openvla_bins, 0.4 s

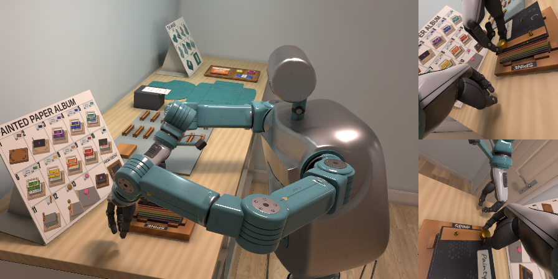R -156 146 1359, -9 93 35, -69 20 -69, 7, tips 8 32 125, 21 62 125, 7 45 69. L -212 217 1267, -9 93 36, 50 35 -79, 10, tips 15 -34 125, 21 -59 125, 4 -59 125. Base. Camera 717, 9 -93 -35

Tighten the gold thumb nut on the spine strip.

128 128 128 128 128 128 29 126 114 131 126 141 131 128 128 128 128 128 128 128 128 128 27 128 128 128 128 128 128 128 128 128 128 128 128
